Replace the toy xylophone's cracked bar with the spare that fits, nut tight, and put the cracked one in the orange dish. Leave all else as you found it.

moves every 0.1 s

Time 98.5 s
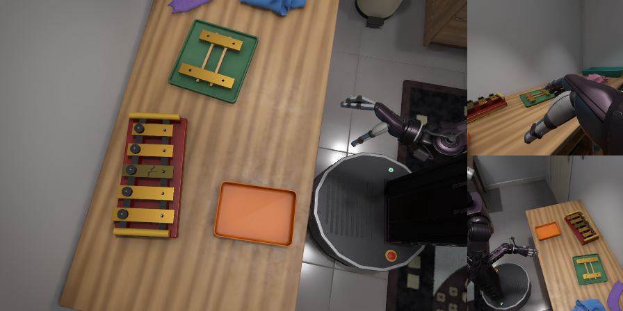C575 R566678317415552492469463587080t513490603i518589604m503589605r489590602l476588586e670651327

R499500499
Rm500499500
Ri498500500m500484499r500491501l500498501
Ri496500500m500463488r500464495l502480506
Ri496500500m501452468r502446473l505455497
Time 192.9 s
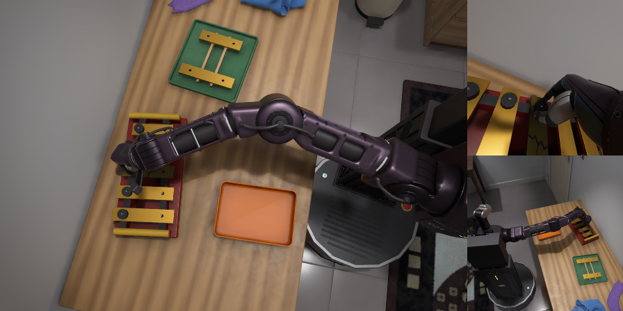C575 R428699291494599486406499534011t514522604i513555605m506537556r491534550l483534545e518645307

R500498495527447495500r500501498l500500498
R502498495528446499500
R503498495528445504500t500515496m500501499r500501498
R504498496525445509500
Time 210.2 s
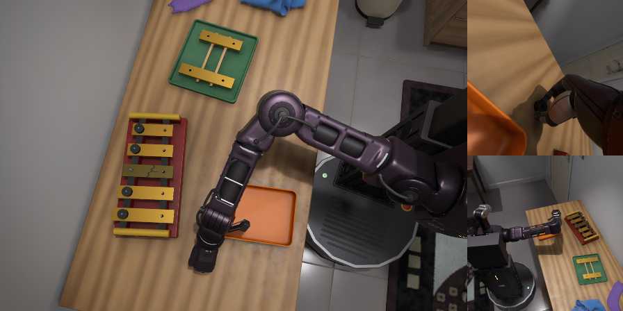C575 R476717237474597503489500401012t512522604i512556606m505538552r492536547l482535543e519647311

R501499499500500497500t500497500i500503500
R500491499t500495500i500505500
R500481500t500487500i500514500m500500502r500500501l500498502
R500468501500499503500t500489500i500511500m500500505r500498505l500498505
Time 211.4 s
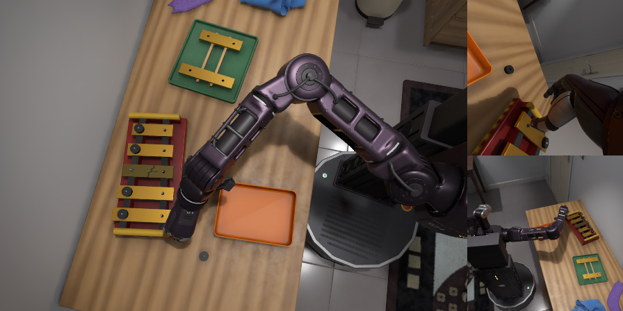C575 R461689259451587502494499400030t512510605i512569606m505536562r492534555l482533548e530639325

R469500549501499509500l500500501
R469500548501498510500l500500501
R469501548502499510500l500500501
R470501546502499510500l501500501
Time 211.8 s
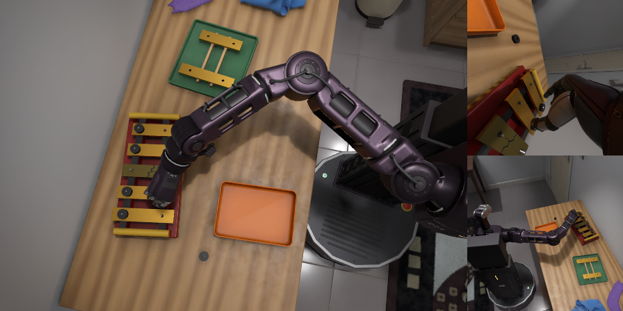C575 R448689278441581502496499400030t512510605i512569606m505536562r492534555l482533549e531647331

R473502542502499510500
R479502533501499507500
R486502522
R493501510
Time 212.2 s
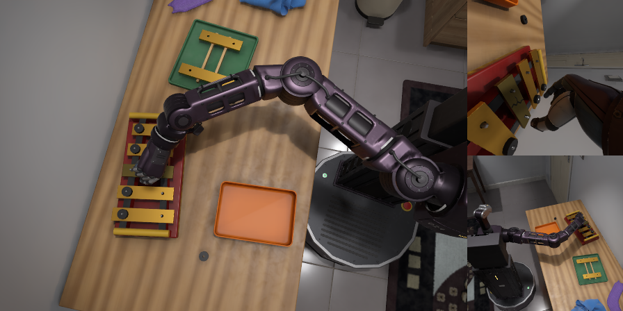C575 R440690290435576501498499400030t512510605i512569606m505536562r492534555l482533550e531654332

R498500503
hold
hold
R500509499
R500519499e497504498
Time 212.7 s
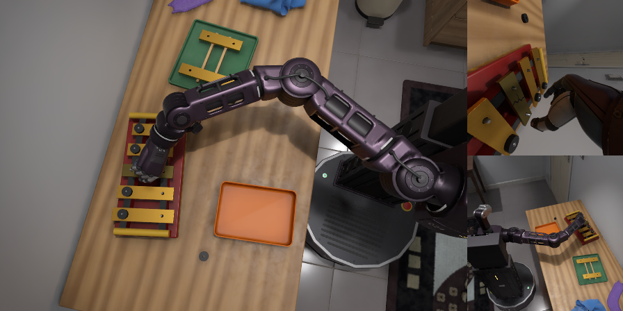C575 R439691291435576502497500400030t512510605i512569606m505536562r492534555l482533550e530655331

R500525498
R501524498
R501522498
R501518499
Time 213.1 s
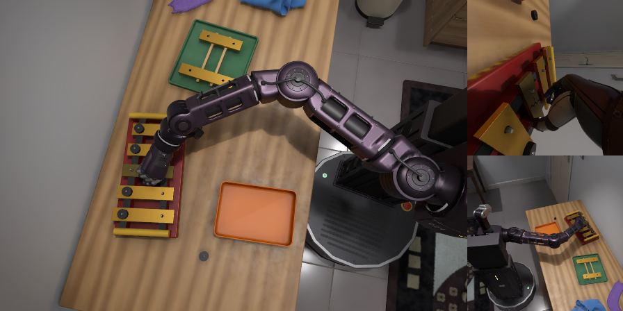C575 R439700290435576502497500400030t512510605i512569606m505536562r492534555l482533550e530658331

R501511499
hold
hold
hold
Rt500505500i500497500
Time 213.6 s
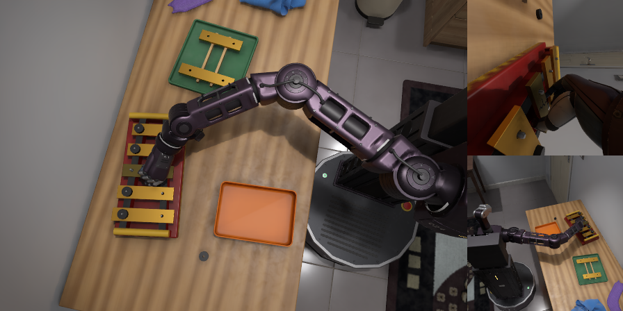C575 R439703290435576502497500400030t512510605i512569606m505536562r492534555l482533550e530659331

hold
Rt500505500i500495500
Rt500504500i500493500
Rt500504500i500493500
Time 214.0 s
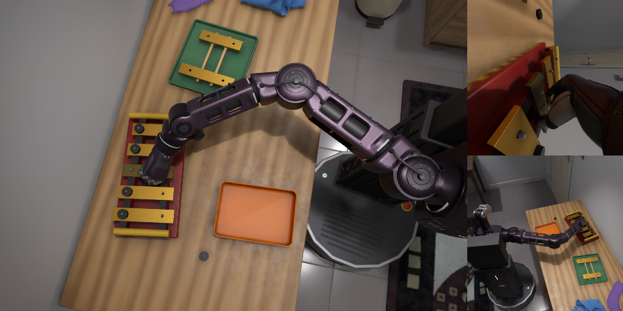C575 R439703291435576502497500400021t512515605i512562606m505536562r492534555l482533550e529659331

Rt500504500i500492500
Rt500499500i500492500
Rt501504499i501493498
Rt501512497i502488496m500500498r500500498l500500499
Rt502520495i503483494m500500497l500500498
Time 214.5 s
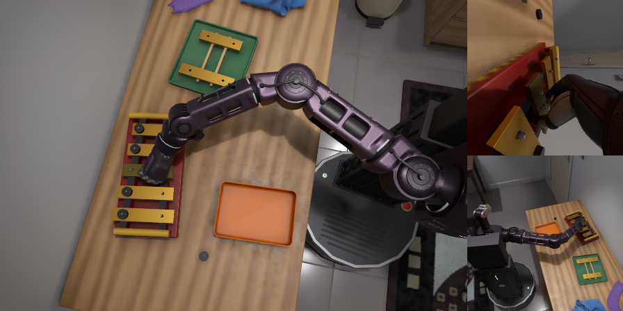C575 R439703290435576502497500400020t513515605i512558606m505536562r492534555l482533550e529659331

R501498500t501520495i502482494r500500497
R501495499m500500497l501500498
R501493499m500500497r500500498l501500498
R501491499i503482495r500500498
